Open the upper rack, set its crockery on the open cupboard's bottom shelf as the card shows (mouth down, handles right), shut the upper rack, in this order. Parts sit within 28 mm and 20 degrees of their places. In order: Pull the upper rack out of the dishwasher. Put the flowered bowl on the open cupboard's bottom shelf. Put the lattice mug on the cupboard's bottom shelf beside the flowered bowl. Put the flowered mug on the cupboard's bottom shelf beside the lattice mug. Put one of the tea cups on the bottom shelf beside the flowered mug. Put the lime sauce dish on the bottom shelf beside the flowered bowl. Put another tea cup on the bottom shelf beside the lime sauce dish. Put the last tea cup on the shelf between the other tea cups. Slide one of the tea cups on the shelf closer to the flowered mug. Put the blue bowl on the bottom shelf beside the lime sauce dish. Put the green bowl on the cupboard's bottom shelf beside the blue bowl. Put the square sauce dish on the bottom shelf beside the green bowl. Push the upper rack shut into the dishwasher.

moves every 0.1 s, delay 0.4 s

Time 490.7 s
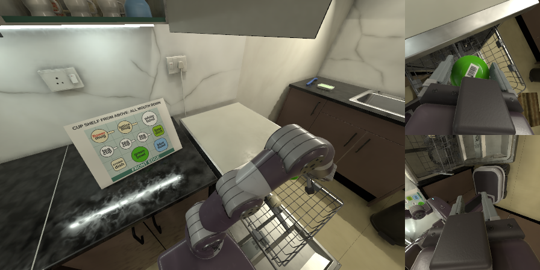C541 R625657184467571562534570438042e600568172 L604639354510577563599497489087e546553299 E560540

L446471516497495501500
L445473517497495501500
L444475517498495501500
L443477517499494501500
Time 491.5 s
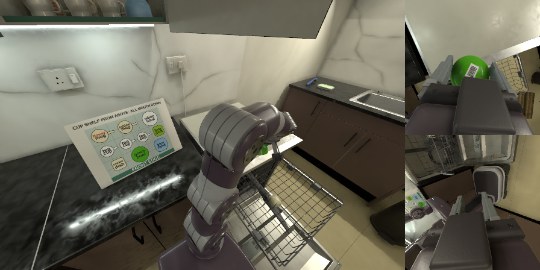C541 R625657184467571562534570438042e601568172 L559610365502584554600497500087e510538290 E560540

L439481508501491501500
L438482506502491501500
L439481503503491501500
L439480500503490501500
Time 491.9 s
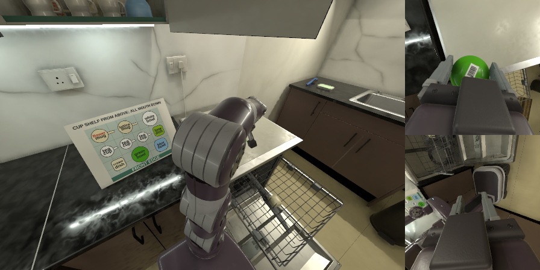C541 R625657184467571562534570438042e601568172 L534601371498585553599496510087e502537282 E560540

L438480497503490502500
L438480494504490502500
L439480491505490502500
L440479487505489503500
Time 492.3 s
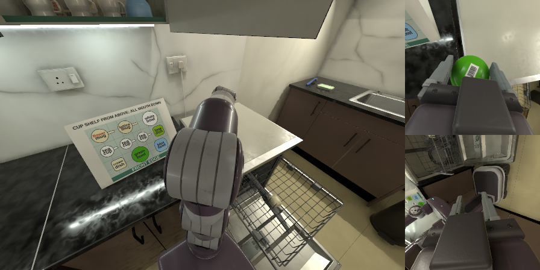C541 R625657184467571562534570438042e601568172 L508593374492583555597495522087e501538275 E560540

L441478483505489504500
L442476479505489504500
L444476476506488505500
L447475472506488506500
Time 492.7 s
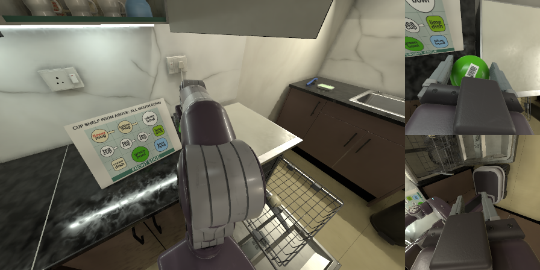C541 R625657184467571562534570438042e601568172 L481585371483580558593494535087e505538271 E560540

L450473468505489506500
L453471465505489507500
L458472464505489508500
L466475468504491507500
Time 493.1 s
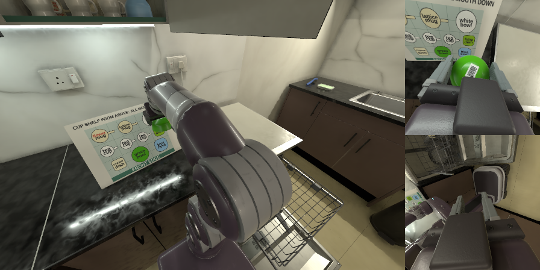C541 R625657184467571562534570438042e601568172 L456575362470573561587495549087e511539270 E560540

L475480475503493506500
L486488486502495504500
hold
hold
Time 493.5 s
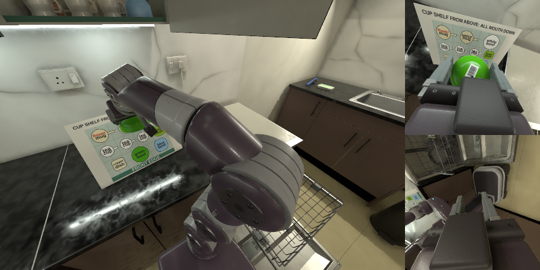C541 R625657184467571562534570438042e601568172 L436563347454565561579497561087e517539272 E560540

hold
hold
R500497500e502496499 L499498501e500496500
R500493500e502492499 L499494501e500492500
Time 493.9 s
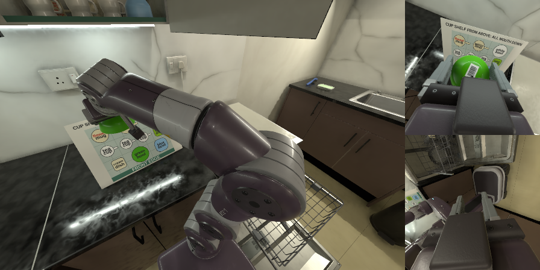C541 R625657184467571562534570438042e601568172 L430557340447560560574500567087e519539274 E560540

R500489501e501489500 L499490501e500489500
R499485501e500486500 L499486501e500486500
R499481501e500482500 L499482501e500482500
R500478500e499480500 L500478500e500480500
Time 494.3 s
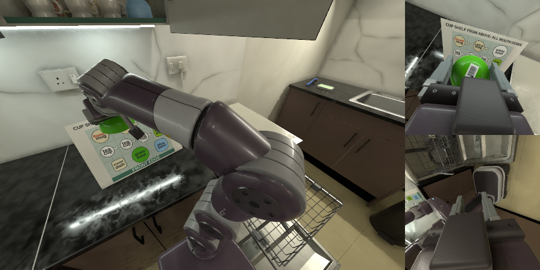C541 R625658184467571562534570438042e601568172 L430558340446560560574500567087e519540274 E560540

R500475500e498478501 L500475500e499480501
R500476500e499478501 L499477501e499480501
R499477501e500479500 L499478501e499480501
R499481501e500481500 L500481501e500481500
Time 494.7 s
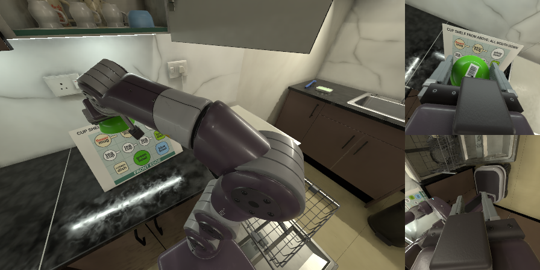C541 R625657184467571562534570438042e601568172 L430557340447560560574500567087e519541274 E560540

R500482501e500482500 L500482501e500481500
R500480500e500481500 L499480501e500480500
R500480500e500480500 L499480501e500480500
R499479501e500480500 L499480501e500480500
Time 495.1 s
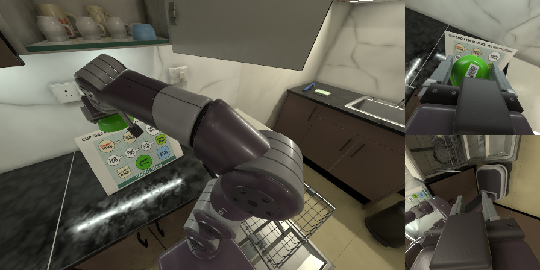C541 R625656184467571562535570438042e601567172 L430556340447560560574500567087e519540274 E560540

R499480501e500480500 L500481501e500480500
R500479500e500480500 L500480500e500480500
R500479500e500480500 L499480500e500480500
R500480501e501481500 L499481501e500480500
